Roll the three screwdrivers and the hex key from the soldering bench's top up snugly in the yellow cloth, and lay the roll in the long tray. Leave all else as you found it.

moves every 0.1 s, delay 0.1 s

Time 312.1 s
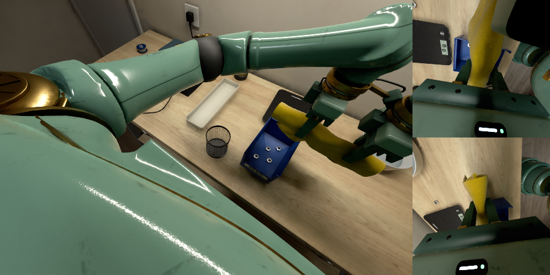C560 R587591287497600496438495422022e620543225 L565590305495600493438491422041e500555329 E538560

B499506500
B500505500
B500503500
B500502500
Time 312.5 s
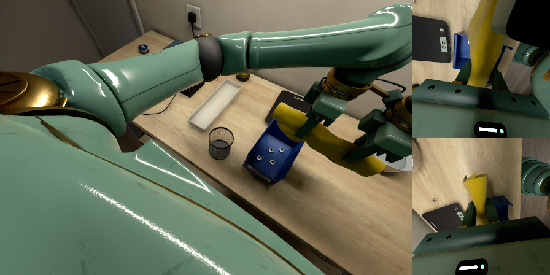C560 R587590287497600496438495422022e620543224 L565590305495600493438491422041e501555329 E538560

B500502500
hold
B500502500
B500504500
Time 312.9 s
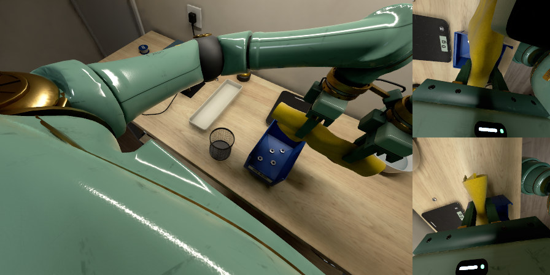C560 R587591287497600496438495422022e620543224 L565590305495600493438491422041e501555329 E538560

B499506500
B499508500
B499509500
B499508500
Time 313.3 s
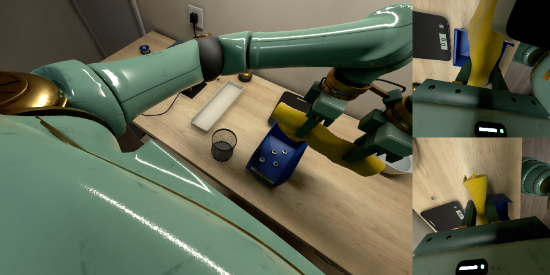C560 R587591287497600496438495422022e620543225 L565590305495600493438491422041e500555329 E538560

B500506500
B500504500
hold
hold
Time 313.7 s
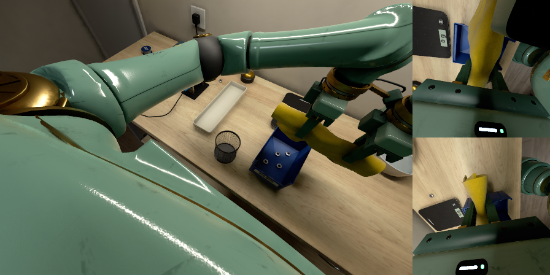C560 R587591287497600496438495422022e620543224 L565590305495600493438491422041e501555329 E538560

B500501500
hold
B500501500
B500502500
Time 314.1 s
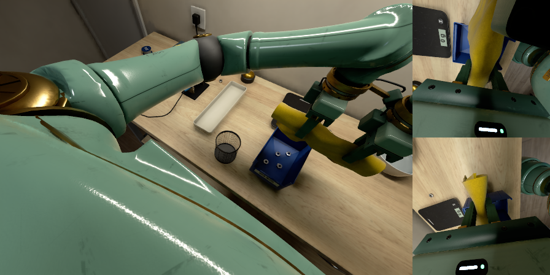C560 R587591287497600496438495422022e620543224 L565590305495600493438491422041e501555329 E538560

hold
B500502500
B500503500
B500503500
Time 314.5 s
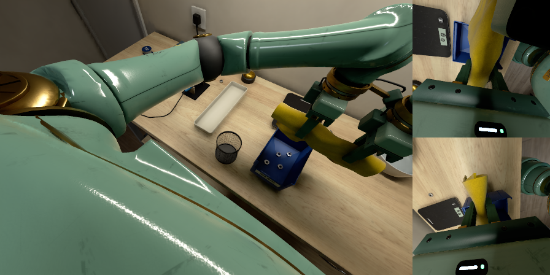C560 R587591287497600496438495422022e620543225 L565590305495600493438491422041e500555329 E538560

B499503501
B499504500
B500504500
B500504500
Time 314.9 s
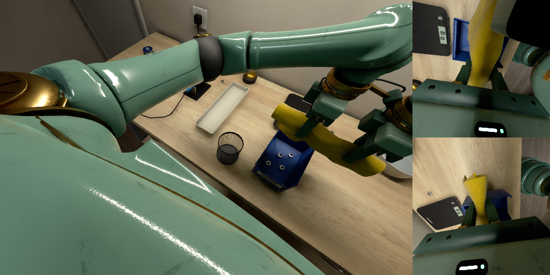C560 R587591287497600496438495422022e620543225 L565590305495600493438491422041e500555329 E538560

B500504500
B500504500
B499505500
B499505500
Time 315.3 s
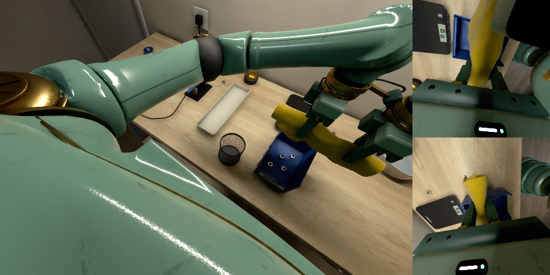C560 R587591287497600496438495422022e620543224 L565590305495600493438491422041e500555329 E538560

B500505500
B500505500
B500505500
B499505500
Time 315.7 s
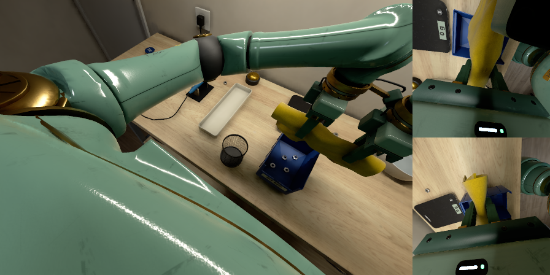C560 R587591287497600496438495422022e620543224 L565590305495600493438491422041e500555329 E538560

B499505500
B500506501
B500506501
B499505500
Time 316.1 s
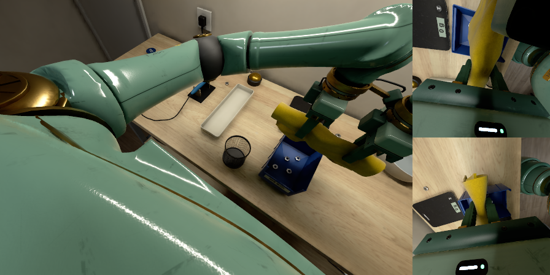C560 R587591287497600496438495422022e620543225 L565590305495600493438491422041e500555329 E538560

B499505500
B500505500
B500505500
B500505500
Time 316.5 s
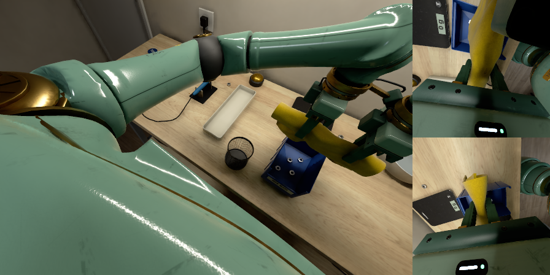C560 R587591287497600496438495422022e620543225 L565590305495600493438492422041e500555329 E538560

B500505500
B499505500
B499505500
B500504500
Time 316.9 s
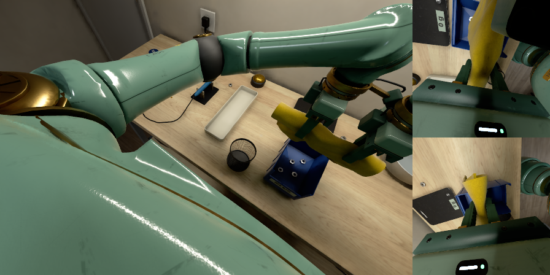C560 R587591287497600496438495422022e620543225 L565590305495600493438491422041e500555329 E538560

B500504500
B500504500
B500503500
B500503500
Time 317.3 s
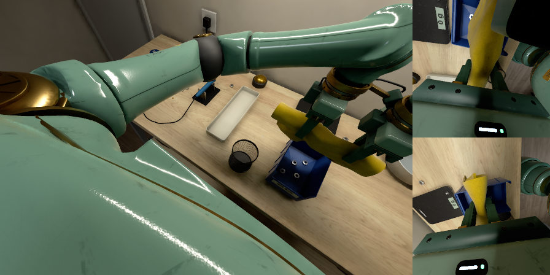C560 R587591287497600496438495422022e620543224 L565590305495600493438491422041e501555329 E538560

B499503500
B499503500
hold
B500502500
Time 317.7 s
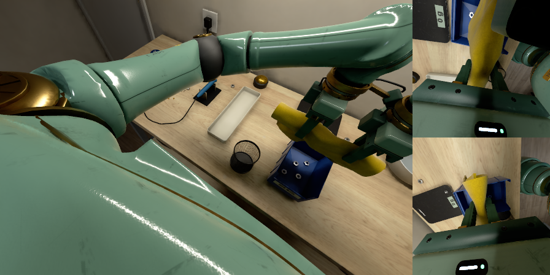C560 R587591287497600496438495422022e620543224 L565590305495600493438491422041e501555329 E538560

hold
B500501500
hold
hold
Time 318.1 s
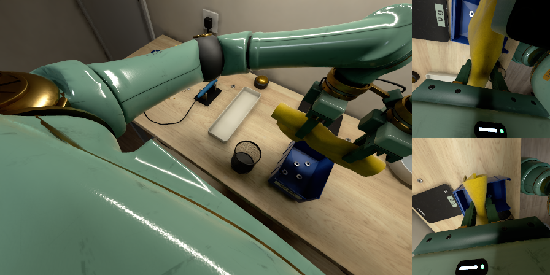C560 R587591287497600496438495422022e620543224 L565590305495600493438491422041e501555329 E538560

B500502500
B500507500
B499512500
B499513501
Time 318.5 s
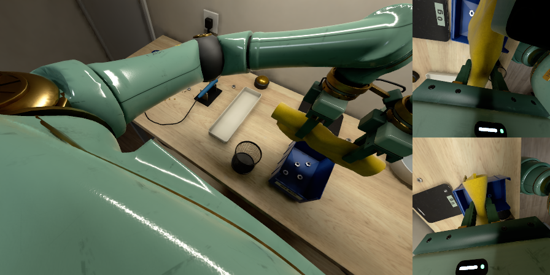C560 R587591287497600496438495422022e619543225 L564590305495600493438491422041e499555330 E538560

hold
B500502501
R503500498501500501500 B500500503
B500499506
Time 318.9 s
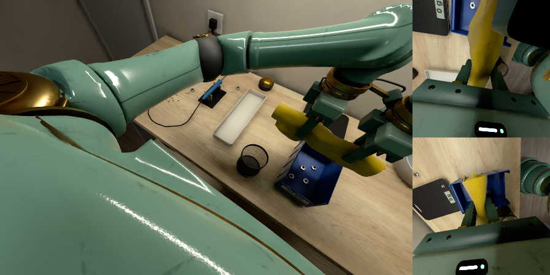C560 R587591287497600496438495422022e620543224 L565590305495600493438491422041e500555329 E538560

R498499500 L498499501500500500500 B500500508
B500501510
B500500512
L500499499 B500499513
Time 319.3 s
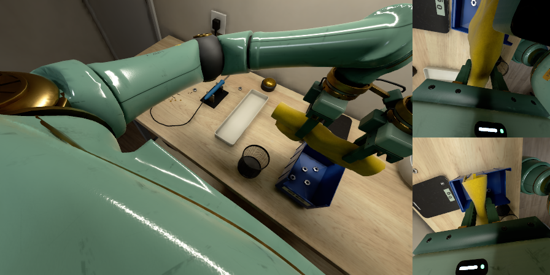C560 R587591287497600496438495422022e621543224 L565590305495600493438491422041e500555329 E538560

B500500515
L499499500500500500506 B500500516
B500500516
B500500517
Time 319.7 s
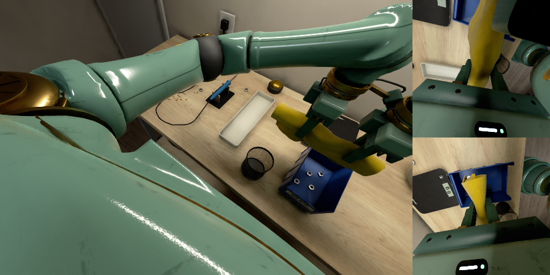C560 R587591287497600496438495422022e621543225 L565590305495600493438491422041e500554329 E538560

B500500517
L500499499 B500500516
B500500515
B500500514
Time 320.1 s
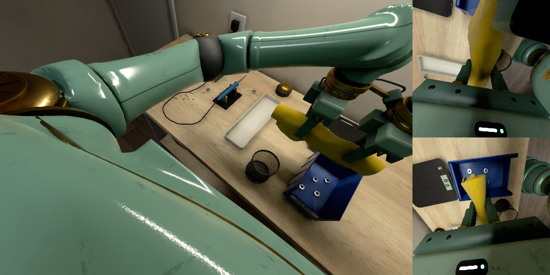C560 R587591287497600496438495422022e620543225 L565590305495600493438491422041e500554329 E538560

B500500513
B500500512
B500500510
B500500507
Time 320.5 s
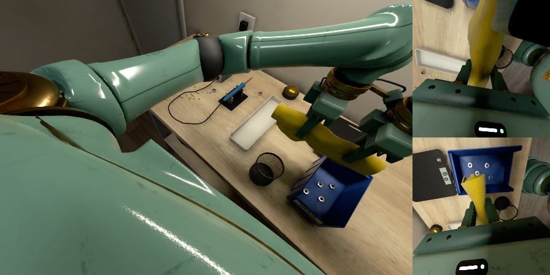C560 R587591287497600496438495422022e620543224 L565590305495600493438491422041e500554329 E538560

B500500505
hold
B500500501
B500500502
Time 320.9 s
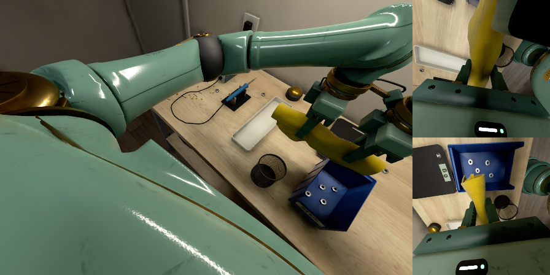C560 R587591287497600496438495422022e620543224 L565590305495600493438491422041e501554329 E538560

B500500505
B500500507
B500500509
B500500511
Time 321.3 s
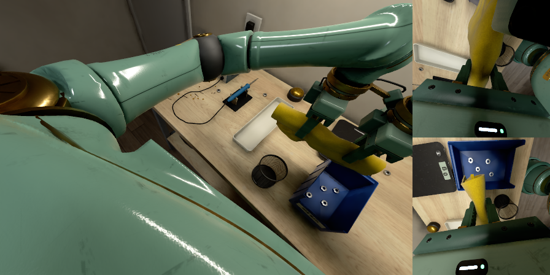C560 R587591287497600496438495422022e620543224 L565590305495600493438491422041e500554329 E538560

B500500513
B500500515
B500500515
B500500516
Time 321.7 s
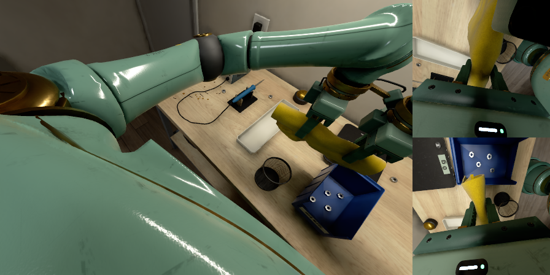C560 R587591287497600496438495422022e620543225 L565590305495600493438491422041e500554329 E538560

B500500517
B500500516
B500500516
B500500515
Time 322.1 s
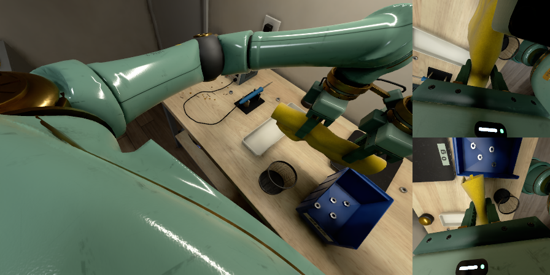C560 R587591287497600496438495422022e620543225 L565590305495600493438491422041e500554329 E538560

B500500514
B500500513
B500500510
B500500508
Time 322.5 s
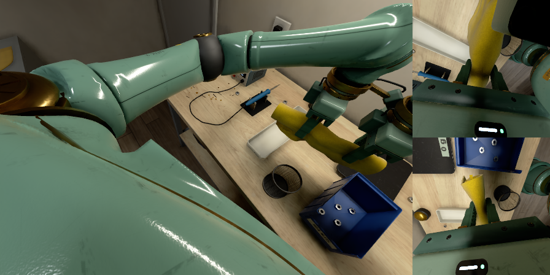C560 R587591287497600496438495422022e621543224 L565590305495600493438491422041e500554329 E538560

B500500506
B500500504
hold
B500500502
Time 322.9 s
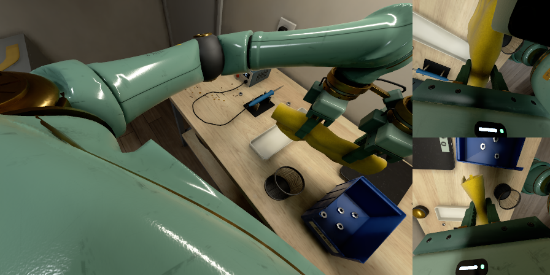C560 R587591287497600496438495422022e620543224 L565590305494600493438491422041e501554329 E538560

B500500505
B500500508
B500500510
B500500512
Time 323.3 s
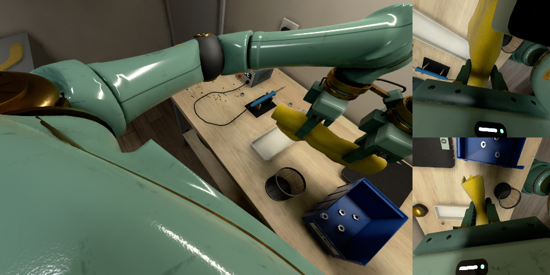C560 R587591287497600496438495422022e620543225 L565590305494600493438491422041e500554329 E538560

B500500514
B500500516
B500500516
B500500516
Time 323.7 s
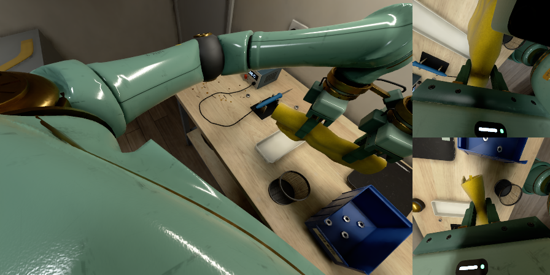C560 R587591287497600496438495422022e620543225 L565590305494600493438491422041e500554329 E538560

B500500515
B500500514
B500500512
B500500509
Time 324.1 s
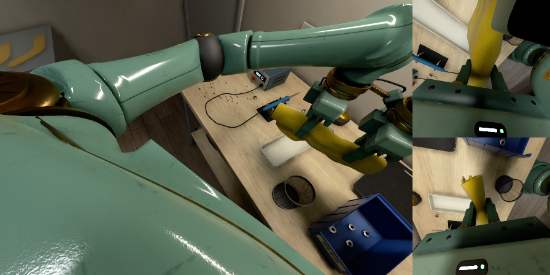C560 R587591287497600496438495422022e620543224 L565590305494600493438491422041e500554329 E538560

B500500507
hold
hold
hold
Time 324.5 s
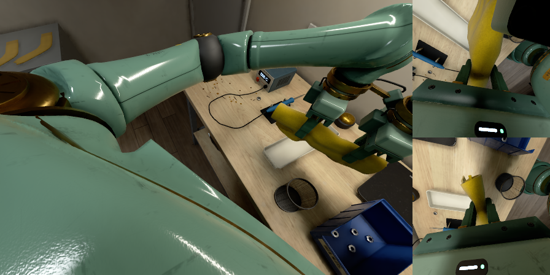C560 R587591287497600496438495422022e621543224 L565590305495600493438491422041e501554329 E538560

E499500
E484499
E455498
E422496
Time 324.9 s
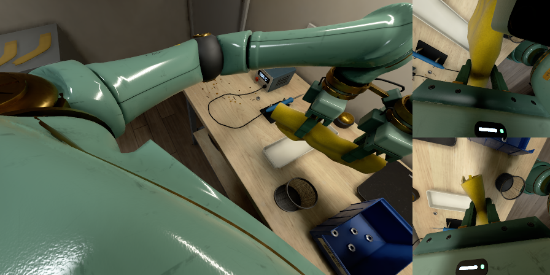C560 R585591290497600496441495420022e621543228 L562590307495600493441491420041e497554329 E536560

E397494
E388494
E398495
E426496
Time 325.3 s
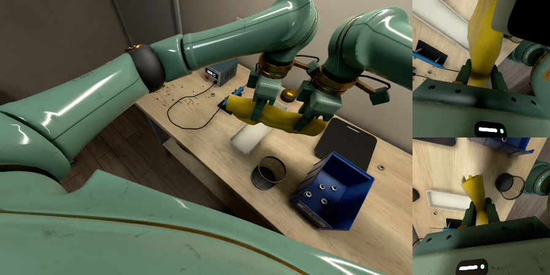C559 R553591320499600495480495402022e611543278 L525590326498600491480491402041e457555318 E511559

hold
hold
hold
hold
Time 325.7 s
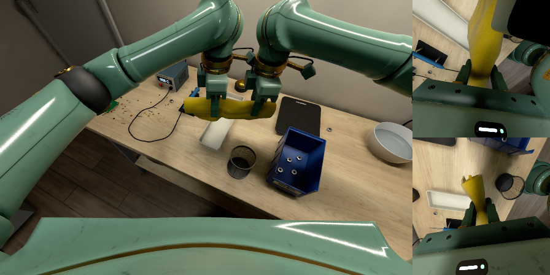C558 R535591328500600495499495400022e600544299 L506591328500600491499491400041e441555308 E500558

hold
hold
hold
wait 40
R501499502500498500500 L501500501500497500500
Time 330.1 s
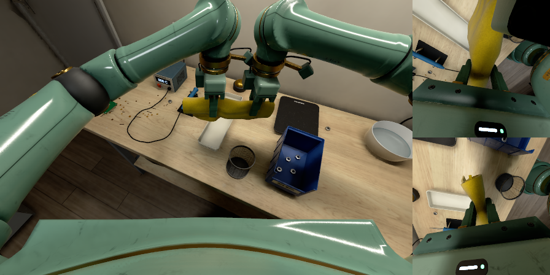C558 R535591328500600495499495400022e600544299 L506591328500600491499491400041e441555308 E500558

R503498506499496499500 L503500502500495500500
R504499510499493499500 L506500503500492500500
R505499513500490500500 L507500504501489500500
R506499515501487500500 L508500504501487499500
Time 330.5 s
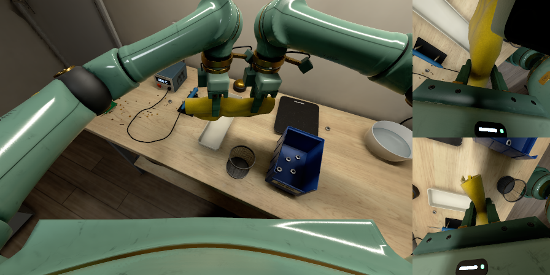C558 R537591333501600494510494401022e599544299 L508591330501600491511491401041e443554308 E500558

R506500516501486500500 L508501504501486499500
R505501517500486500500 L509501504500486500500
R504501518500486500500 L509500504500486500500
R504500517501486500500 L509500504500486500500
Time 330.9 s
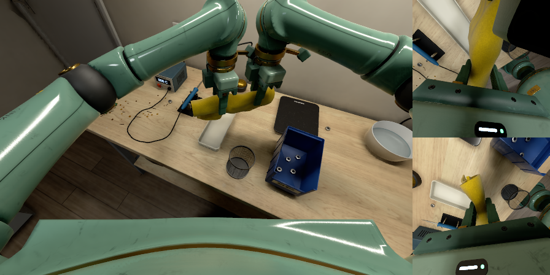C558 R539592340502600494530494405021e596546301 L512592332503600492531491405041e446553308 E500558

R504499517501486500500 L508501504501485500500e508501499
R504500517501486500500 L509501503501485500500
R503501516501486500500 L509502503500486500500
R502502515500486500500 L509502504500486500500
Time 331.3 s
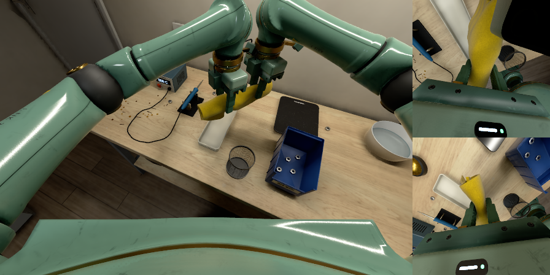C558 R541592348503600495550495414021e592549302 L516593334505600493551491414041e449553308 E500558

R502502515500486500500 L510501504500486500500
R501504515501486500500 L509502503501485500500
R500505515501485500500 L508504502501484500500
R499506514501485499500 L508506503500485500500
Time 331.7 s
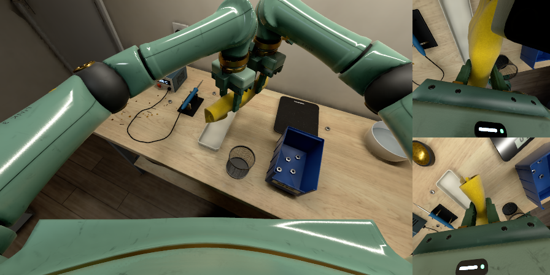C558 R541594355503600496568495427021e587551304 L520594335506600494569492428041e453552308 E500558

R499507513501485499500 L509508504500485499500
R499509512501485500500 L509510504501485499500
R499512512501486500500 L509511503501486500500
R499514511501488500500e486514500 L508512502500488500500
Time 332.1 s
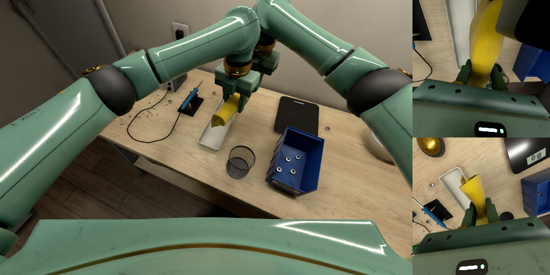C558 R541599361504600497582495443021e581555305 L524599337508600496583491444041e456554307 E500558

R499516509501489500500 L506514503500489500500
R499518507501491499500 L505517503500491500500
R498519504501494499500 L504518502501493500500
R498516502501496500500 L502516501501496500500
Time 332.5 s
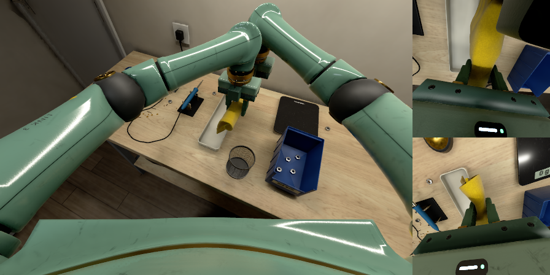C558 R540607364505600498589494455021e576560304 L527606338508600497589491456041e459557305 E500558

R500512501500497500500 L501512500500497500500
R501506500
L500501499
hold
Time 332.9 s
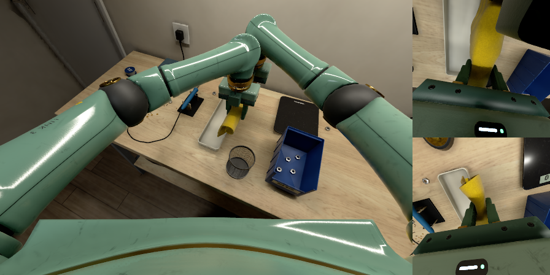C558 R540610364505600498590495457021e575562304 L527610339508600497590491458041e460559304 E500558

hold
hold
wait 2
R500501499500500499500 L501502499500499499500
R499504499500500498500 L502505499499499498500
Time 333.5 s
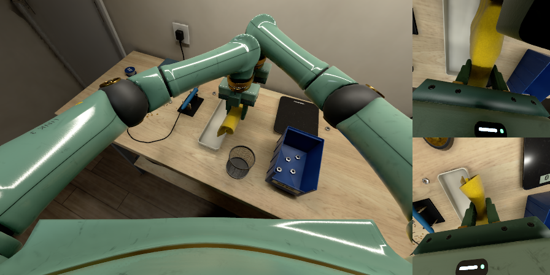C558 R540610364505600498590494457021e575562304 L527610339508600497590491458041e460559304 E500558

R500508498499500497500 L502507498499500497500
R501510498499500496500 L502509498499500496500
R500512499499500496500 L500512499498500496500
R499513500498500496500 L498513500498499496500
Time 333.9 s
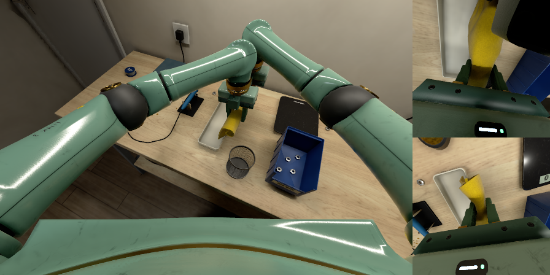C558 R540614364510599496590489457021e572563304 L528614338513599494590486458041e459563303 E500558

R498512500498500495500 L497513501498499496500
R496511501499500495500 L496513502498500496500
R494510502499500497500 L495511503499500496500
R491508503 L493509503
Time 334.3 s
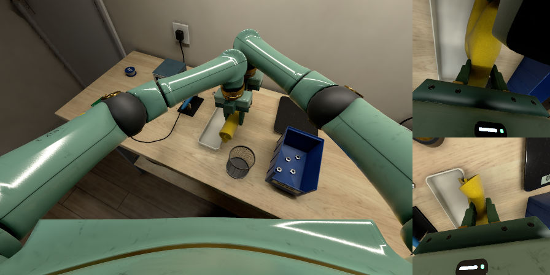C558 R539620364516598493589482458021e564563305 L527620339519598491589479459041e456567302 E500558

R489506504 L491507503
R489506505 L489506503500500501500
R488505506502500501500 L487505504501500502500
R486503507502500502500 L486504506501500503500
